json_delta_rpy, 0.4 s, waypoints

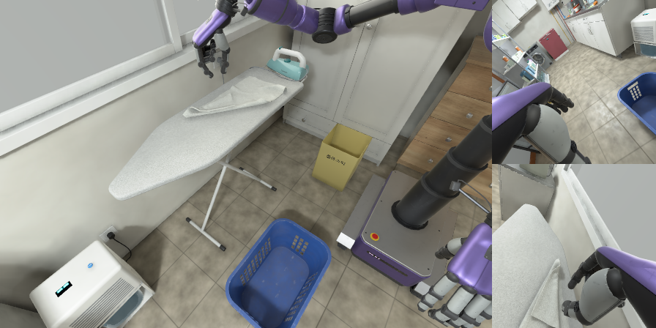R 468 -1090 1066, -10 9 -99, 73 -67 -13, 17, tips 26 51 218, 34 111 220, 5 77 130, -17 70 116, -37 68 104. L 662 -5 791, 0 0 -100, -100 0 0, 168, tips 26 18 216, 37 -182 218, 7 -183 219, -22 -184 213, -49 -181 180. Camera 1195 -330 1591, -51 -42 -75, -62 78 -1

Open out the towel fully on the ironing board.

{"right": {"position": {"x": -11.8, "y": 31.4, "z": -61.0}, "rotation": {"roll": -4.8, "pitch": -4.7, "yaw": 1.8}, "thumb": {"thumb_x": 0.1, "thumb_y": 0.2, "thumb_z": 0.0}, "index": {"index_x": 1.8, "index_y": 0.9, "index_z": 0.0}, "middle": {"middle_x": -2.0, "middle_y": -1.0, "middle_z": 0.0}, "ring": {"ring_x": -0.1, "ring_y": 0.0, "ring_z": 0.1}, "little": {"little_x": -0.2, "little_y": -0.4, "little_z": -0.5}}, "left": {"position": {"x": -0.1, "y": -0.1, "z": -0.2}, "index": {"index_x": 0.0, "index_y": 0.1, "index_z": 0.0}, "middle": {"middle_x": 0.0, "middle_y": 0.1, "middle_z": 0.0}}}
